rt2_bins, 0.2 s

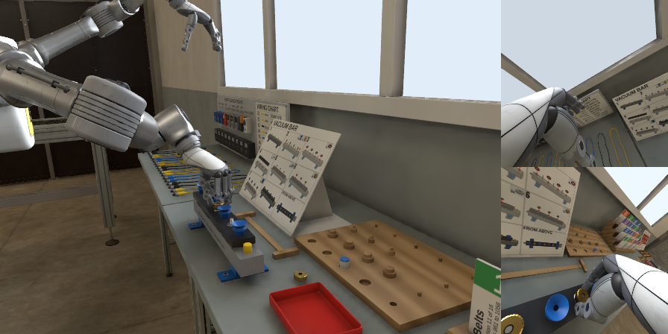R 495 -416 96, -1 -1 -100, 48 -88 0, 12, tips 16 32 134, 16 74 135, 7 47 80, -11 43 71. L 674 -29 506, 0 0 -100, -100 0 0, 104, tips 9 10 133, 25 -112 135, 6 -113 135, -11 -113 131. Camera 85 -1242 415, 51 82 -24, 84 -54 -5

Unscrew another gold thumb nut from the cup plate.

0 128 128 128 128 127 150 255 127 130 127 128 124 127 128 128 126 128 128 127 128 128 128 128 128 128 0 128 128 128 128 128 128 128 128 128 128 128 128
